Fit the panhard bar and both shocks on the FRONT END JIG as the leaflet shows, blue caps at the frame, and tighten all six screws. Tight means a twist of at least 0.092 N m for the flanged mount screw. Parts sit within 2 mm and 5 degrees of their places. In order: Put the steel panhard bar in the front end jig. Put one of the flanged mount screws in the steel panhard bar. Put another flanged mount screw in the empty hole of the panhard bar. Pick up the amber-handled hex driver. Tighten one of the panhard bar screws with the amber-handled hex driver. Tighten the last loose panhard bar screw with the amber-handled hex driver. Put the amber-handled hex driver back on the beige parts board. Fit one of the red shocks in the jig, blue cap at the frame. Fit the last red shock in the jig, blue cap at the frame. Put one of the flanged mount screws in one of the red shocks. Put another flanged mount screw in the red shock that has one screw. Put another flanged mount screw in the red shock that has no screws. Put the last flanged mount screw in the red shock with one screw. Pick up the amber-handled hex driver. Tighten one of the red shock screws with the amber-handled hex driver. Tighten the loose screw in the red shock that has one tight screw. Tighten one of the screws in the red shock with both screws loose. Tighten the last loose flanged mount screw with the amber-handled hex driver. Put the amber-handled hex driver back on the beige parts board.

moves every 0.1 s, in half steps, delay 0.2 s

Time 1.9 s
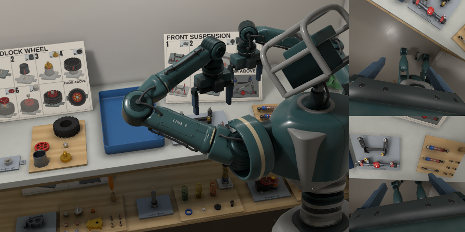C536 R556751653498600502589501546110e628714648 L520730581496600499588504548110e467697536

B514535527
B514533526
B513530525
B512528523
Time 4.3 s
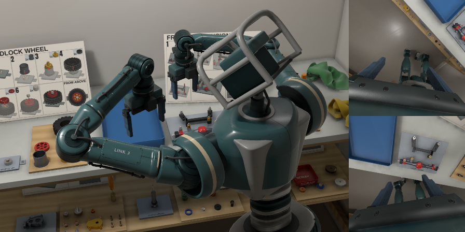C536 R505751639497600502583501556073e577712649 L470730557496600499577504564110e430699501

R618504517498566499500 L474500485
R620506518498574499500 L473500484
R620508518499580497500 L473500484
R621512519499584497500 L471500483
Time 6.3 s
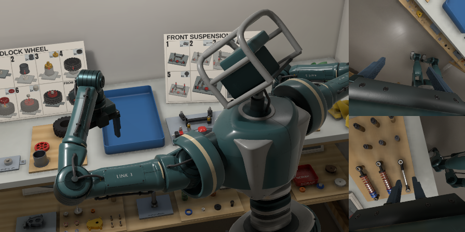C536 R595795650503600501505501400028e658721617 L437730539496600499577504564110e433710474

L479500488e505500487
L483500490e505498487
L486500492
R500500500500502500500
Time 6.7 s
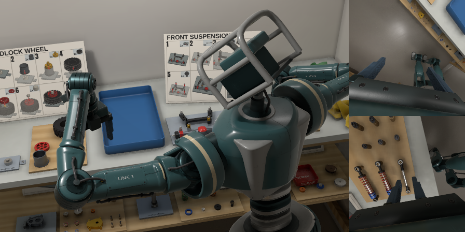C536 R595795650503600501505501400028e658722617 L432730536496600499577504564110e435710470

hold
L500500500
hold
R500502500
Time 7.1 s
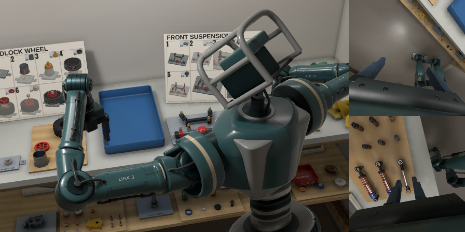C536 R595795650503600501504501400028e658721617 L430730535496600499577504564110e435710469

R501514505
R504526509500502500500
R505534508
R502532504
R500518500
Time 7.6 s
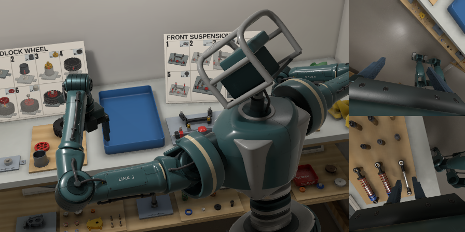C536 R595797651503600501504501400028e658722618 L430730534496600499577504564110e435710469

R500506500
hold
hold
R500500500500500500472
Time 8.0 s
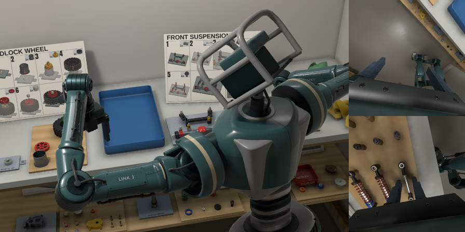C536 R596803652503600501504501400028e657722619 L430730535496600499577504564110e435710469

hold
hold
hold
hold
hold
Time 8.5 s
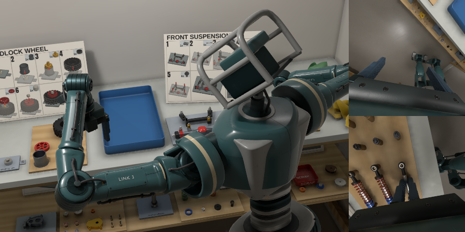C536 R596803652503600501504501400008e657722619 L430730535496600499577504564110e435710469

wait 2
R500488500
R497476501
R484460500500498500500
R465450500500494500500
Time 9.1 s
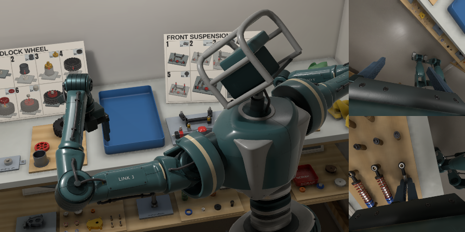C536 R596802652503600501504501400007e657722619 L430730535496600499577504564110e435710469

R436454501500488500500
R409462504500484500500
R393470503501482498500
R389478503500482500500e414506577
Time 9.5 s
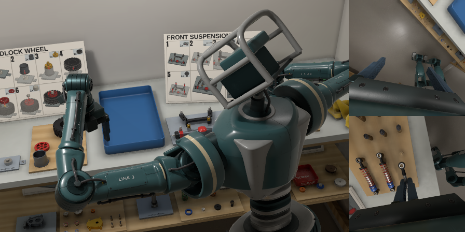C536 R588792652503600501508501400007e654723623 L430730534496600499577504564110e435710469

R385484501500482500500e406502572
R386490504500482500500e401498564
R386496504500480500500e398500553
R387498502501480503500
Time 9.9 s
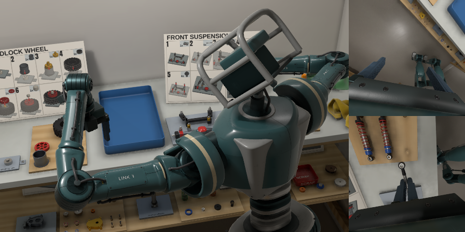C536 R564787653503600502522501402007e635725639 L430730535496600499577504564110e435710469

R386504499501480503500
R389506499502482501500
R396510498500482500500
R407516500500484500500
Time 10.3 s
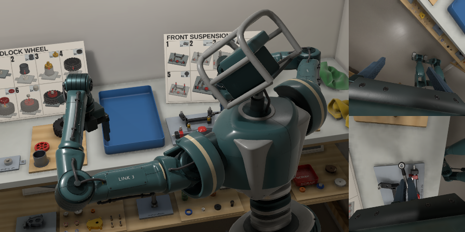C536 R539787653503600502536501407007e612725649 L430730535496600499577504564110e435710470

R430522500501488503500
R452526502501492503500
R476524502
R493520500
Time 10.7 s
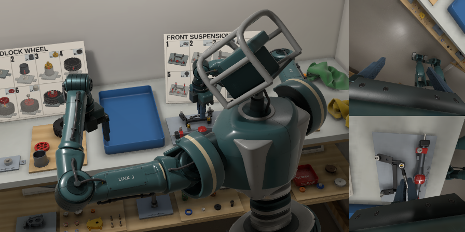C536 R519790653503600502547501412007e591728651 L430730535496600499577504564110e435710469

R502510501
hold
R500500500
hold
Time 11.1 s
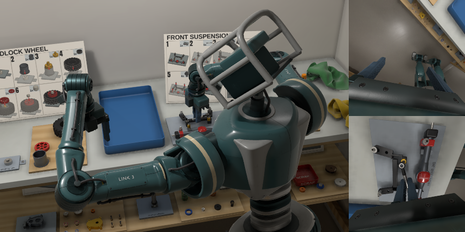C536 R516794653502600502548501412007e588730651 L430730535496600499577504564110e435710469

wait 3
R504500500500498500500
R508500498
hold
hold
